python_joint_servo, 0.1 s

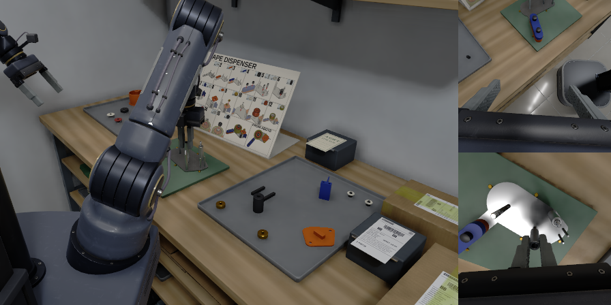R joints 8 35 8 93 -30 56 31, 503 -245 82, 0 0 -100, -25 -97 0, 15. L joints 17 34 22 73 3 76 -91, 538 172 225, -2 -57 -82, -100 4 0, 110. Torso joints 480. Base. Camera -522 -411 607, 88 3 -47, 3 -100 0
right.servo_j([0.137, 0.617, 0.144, 1.616, -0.530, 0.978, 0.548])
right.gripper.move(0.015)
left.servo_j([0.303, 0.589, 0.389, 1.281, 0.051, 1.319, -1.591])
left.gripper.move(0.110)
torso.move(0.480)
base.move(0.000, 0.000, 0.000)

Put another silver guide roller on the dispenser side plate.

right.servo_j([0.141, 0.637, 0.136, 1.624, -0.539, 0.948, 0.554])
right.gripper.move(0.006)
base.move(0.000, 0.000, 0.001)
